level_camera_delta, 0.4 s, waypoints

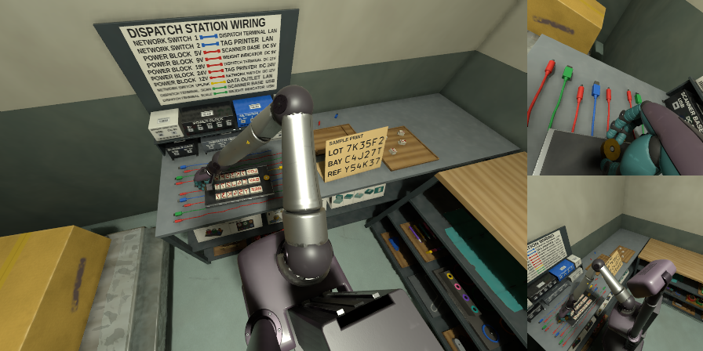R -270 728 429, 0 100 0, -99 0 17, 27, tips 15 24 124, 24 65 125, 5 65 125, -10 43 56, -22 42 51. Base. Camera 772, 0 83 56, 100 0 0

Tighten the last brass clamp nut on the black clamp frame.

R500485500494419498507t500498500i500505500m500506500r500498505l501497506 B500500500
